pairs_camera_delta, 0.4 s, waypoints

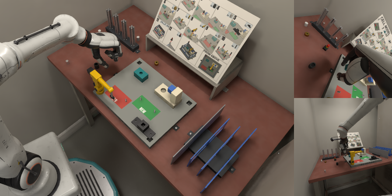R -167 -169 1105, 16 64 75, 72 -60 35, 18, tips 21 39 177, 22 94 178, 9 62 105, -14 57 94, -30 56 84. Base. Camera 956, 0 -53 -85

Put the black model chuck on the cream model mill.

position x=-75 y=-20 z=+48 rotation rx=-2.1 ry=+1.0 rz=-1.3 grip=+1 thumb thumb_x=+0 thumb_y=+0 thumb_z=+0 index index_x=+0 index_y=-1 index_z=+0 middle middle_x=+0 middle_y=+0 middle_z=+0 ring ring_x=+0 ring_y=+0 ring_z=+0 little little_x=+0 little_y=+0 little_z=-1 | base forward=+0 left=+0 turn_left=+0.0
